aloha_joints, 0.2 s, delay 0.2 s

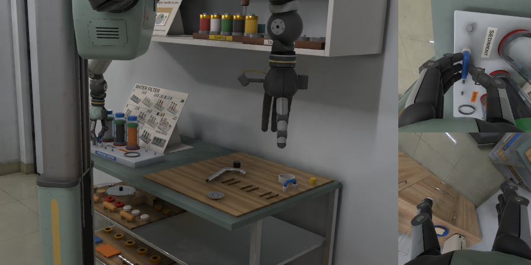R joints 116 53 -126 115 -70 7 59, 467 -300 363, 0 0 -100, 0 100 0, 126, tips 0 -75 145, 23 74 147, 0 74 147, -23 74 147. L joints -45 63 -83 33 41 28 -24, -213 723 71, -5 -3 -100, 65 76 -6, 7, tips 0 14 145, 23 -11 146, 0 -11 147, -23 -11 147. Torso joints 947. Base. Camera 333 -1366 614, -4 97 -23, 100 5 2
[-0.784, 1.093, -1.444, 0.573, 0.711, 0.481, -0.422, 0.06, 0.000, 0.014, 0.145, 0.023, -0.011, 0.146, 0.000, -0.011, 0.147, -0.023, -0.011, 0.147, 2.024, 0.925, -2.208, 2.014, -1.221, 0.130, 1.026, 1.00, 0.000, -0.075, 0.145, 0.023, 0.074, 0.147, 0.000, 0.074, 0.147, -0.023, 0.074, 0.147, 0.947, 0.000, 0.000, 0.000]

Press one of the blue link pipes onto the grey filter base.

[-0.785, 1.096, -1.446, 0.578, 0.711, 0.478, -0.422, 0.14, 0.000, 0.021, 0.144, 0.023, -0.018, 0.146, 0.000, -0.019, 0.146, -0.023, -0.019, 0.146, 2.024, 0.925, -2.208, 2.013, -1.220, 0.130, 1.026, 1.00, 0.000, -0.075, 0.145, 0.023, 0.074, 0.147, 0.000, 0.074, 0.147, -0.023, 0.074, 0.147, 0.947, 0.000, 0.000, 0.000]
